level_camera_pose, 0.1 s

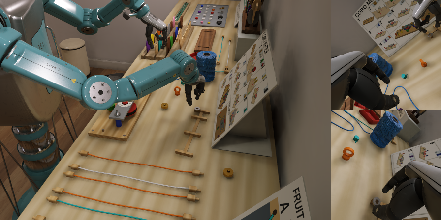R 101 583 863, 0 100 0, 63 0 77, 17, tips 15 24 125, 15 70 125, 7 43 74. L -38 469 1101, 0 100 0, -99 0 12, 17, tips 15 -25 124, 15 -69 126, 7 -44 74. Base. Camera 643, -1 59 81, 100 1 0
R525646466500600500563500577017t500500500i500500500m500500500 L491617525500600500401500512017t500500500i500500500m500500500 B500500500

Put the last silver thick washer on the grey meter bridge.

R528650467500600500563500577018m500501500 L490617525500600500401500512016t500499500
